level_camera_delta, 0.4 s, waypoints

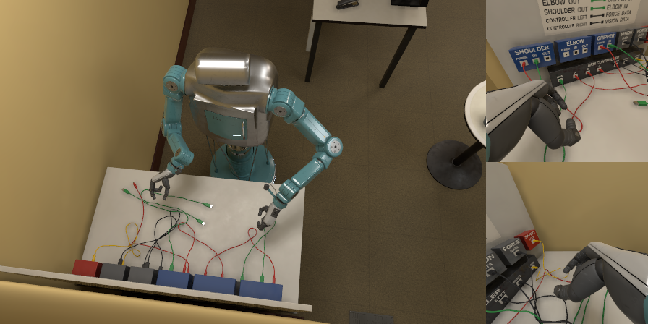R -449 1590 488, -8 57 -82, -99 0 10, 17, tips 15 25 125, 15 70 125, 6 43 74. L -3 1657 397, -55 83 7, 13 0 99, 13, tips 17 -27 106, 17 -67 108, 6 -43 74. Base. Camera 1781, -4 92 38, 100 4 0

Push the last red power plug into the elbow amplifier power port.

R500500500500500500499t499500499i500500500m500500500 L500500500500499500501t500500500i500500500m500500500 B491494444
